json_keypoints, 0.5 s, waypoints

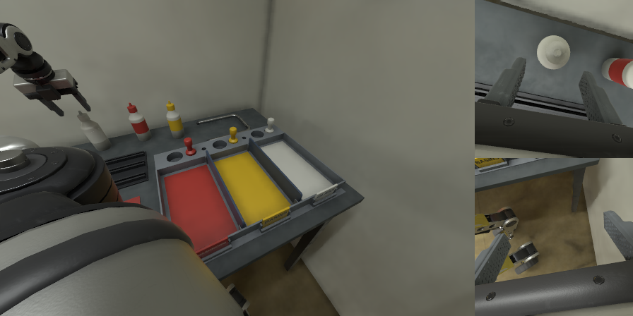R 379 -172 1054, 20 51 -84, 93 -36 0, 110. L 113 799 1002, 14 34 -93, 93 -36 1, 64. Base. Head 42 42. Camera 102 56 1239, 55 50 -67, 67 -74 0
{"right": {"points": [354.9, -232.9, 1154.5, 318.3, -148.0, 1054.1, 439.4, -195.3, 1054.2]}, "left": {"points": [96.4, 758.5, 1113.6, 152.2, 784.5, 1002.5, 74.1, 814.3, 1001.6]}, "base": [0.0, 0.0, 0.000], "head": [0.733, 0.733]}

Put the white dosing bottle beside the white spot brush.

{"right": {"points": [354.9, -233.2, 1154.4, 318.3, -148.3, 1054.0, 439.4, -195.6, 1054.0]}, "left": {"points": [93.9, 768.1, 1113.4, 148.4, 796.3, 1002.1, 69.5, 824.0, 1001.9]}}
